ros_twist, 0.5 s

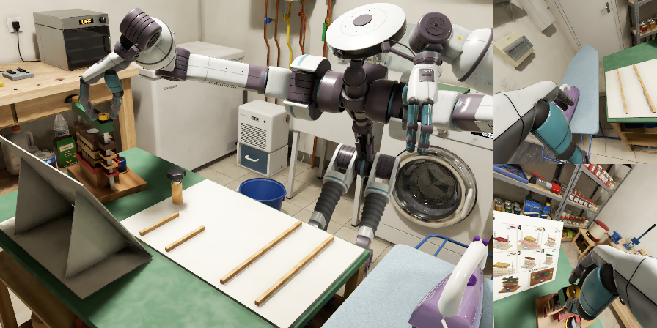R 778 -515 268, 0 0 -100, 50 -87 0, 28, tips 21 33 153, 34 82 155, 8 81 154. L 514 252 286, 0 0 -100, -94 -34 0, 119, tips 21 14 152, 30 -130 154, 6 -130 154. Camera 1583 394 684, -78 -44 -44, -50 87 3

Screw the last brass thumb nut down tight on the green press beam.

right_twist: {linear: {x: -0.001, y: -0.003, z: -0.002}, angular: {x: 0.01, y: 0.00, z: 1.42}}
right_gripper: {position: 0.036}
right_thumb: {thumb_x: 0.002, thumb_y: -0.002, thumb_z: 0.000}
right_index: {index_x: -0.002, index_y: 0.003, index_z: 0.000}
right_middle: {middle_x: 0.002, middle_y: 0.004, middle_z: 0.000}
left_twist: {linear: {x: 0.000, y: -0.001, z: 0.000}, angular: {x: 0.00, y: 0.00, z: 0.00}}
left_gripper: {position: 0.119}
left_thumb: {thumb_x: 0.000, thumb_y: 0.000, thumb_z: 0.000}
left_index: {index_x: 0.000, index_y: 0.000, index_z: 0.000}
left_middle: {middle_x: 0.000, middle_y: 0.000, middle_z: 0.000}
